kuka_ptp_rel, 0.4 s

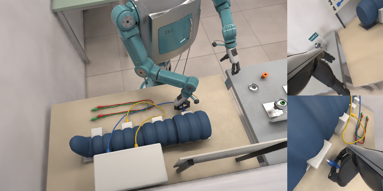R joints 20 -2 -38 80 -7 -103 154, 413 -89 829, 32 27 -91, -36 -85 -38, 5, tips 18 33 106, 19 59 108, 7 45 63. L joints -13 41 -13 133 12 -70 37, 340 271 932, 0 0 -100, -100 0 0, 96, tips 15 12 123, 21 -106 124, 4 -106 125. Torso joints 429. Base. Camera 713 -454 1928, -42 15 -90, 48 88 -7

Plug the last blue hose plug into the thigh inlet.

R: PTP_REL {A1 0.59, A2 -0.09, A3 0.32, A4 -0.67, A5 0.15, A6 0.19, A7 -0.34}
R: GRIP(0.0)
